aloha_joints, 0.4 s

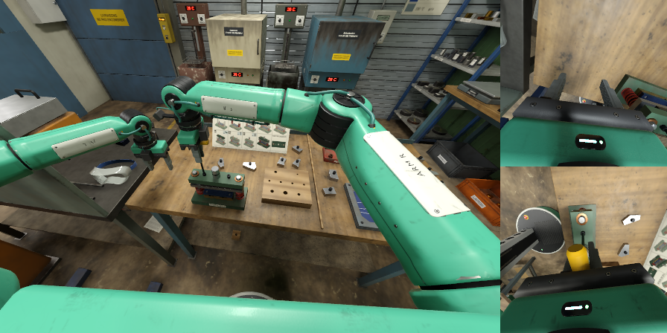R joints 97 -9 -89 71 -83 92 169, 544 199 228, 0 0 -100, 100 3 0, 19. L joints 88 62 -95 97 -92 83 -140, 593 397 115, 0 0 -100, 8 -100 0, 68. Torso joints 679. Base. Head 3 46. Camera 136 7 611, 69 3 -72, 5 -100 0
[1.533, 1.076, -1.654, 1.696, -1.608, 1.452, -2.438, 0.62, 1.691, -0.162, -1.561, 1.240, -1.454, 1.598, 2.949, 0.17, 0.679, 0.000, 0.000, 0.000, 0.051, 0.798]

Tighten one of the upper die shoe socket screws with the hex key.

[1.533, 1.077, -1.654, 1.697, -1.608, 1.453, -2.437, 0.62, 1.697, -0.162, -1.539, 1.238, -1.454, 1.619, 2.550, 0.10, 0.678, 0.000, 0.000, 0.000, 0.053, 0.798]
